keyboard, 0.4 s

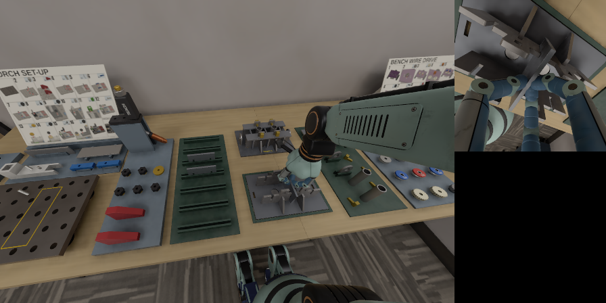R 218 460 252, 1 100 0, 99 -1 15, 1, tips 0 -12 144, 8 4 142, -2 4 144. Base. Camera 536, 0 77 64, 100 0 0

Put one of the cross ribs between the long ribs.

> f8 w2 q14 z23 index 0 0 1
